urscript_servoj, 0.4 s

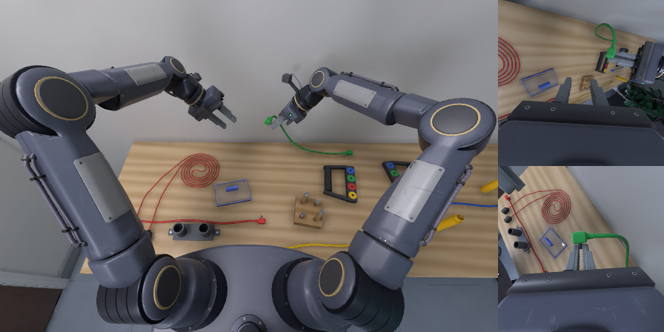R joints 21 50 42 77 -21 56 -42, 581 -85 239, 8 56 -83, 86 -45 -22, 6. L joints 1 38 6 79 18 63 -4, 547 79 284, 0 -64 -77, 1 -77 64, 36. Torso joints 583. Base. Camera 44 1 784, 55 1 -84, 1 -100 0
servoj([0.3651, 0.8722, 0.7252, 1.3437, -0.3663, 0.9828, -0.7272]) # right
rq_move(240) # right
servoj([0.0199, 0.6678, 0.1097, 1.3821, 0.3081, 1.0937, -0.0731]) # left
rq_move(171) # left
set_torso([0.583])
set_base([0.000, 0.000, 0.0000])

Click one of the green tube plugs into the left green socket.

servoj([0.5599, 1.0449, 0.9586, 1.2796, -0.3179, 1.0617, -1.3017]) # right
rq_move(254) # right
servoj([-0.0047, 0.8327, 0.2139, 1.2746, 0.4439, 1.0114, -0.0902]) # left
set_base([0.000, 0.000, -0.0002])
